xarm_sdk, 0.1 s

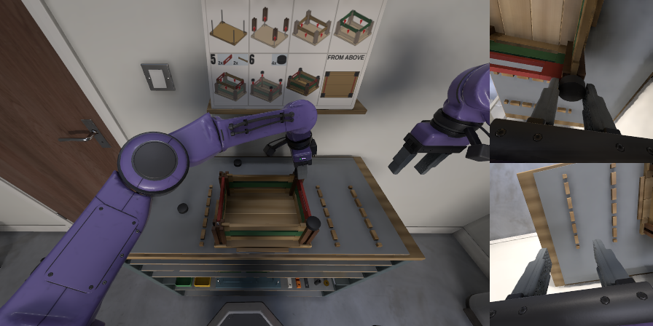R 431 -429 253, 0 0 -100, 2 100 0, 59. L 514 -192 151, -1 -26 -97, 100 -2 0, 35. Base. Camera 130 -2 593, 69 -1 -72, -1 -100 0
right.set_servo_cartesian([431.0, -428.8, 252.8, 179.9, -0.2, 178.8])
right.set_gripper_position(536)
left.set_servo_cartesian([513.7, -191.6, 151.3, -180.0, 15.1, 88.9])
left.set_gripper_position(315)
base.move(0.0, 0.0, 0.0)

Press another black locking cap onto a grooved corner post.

right.set_servo_cartesian([431.0, -428.5, 252.8, 179.9, -0.2, 178.8])
left.set_servo_cartesian([513.8, -190.9, 146.1, -180.0, 15.1, 88.9])
left.set_gripper_position(0)
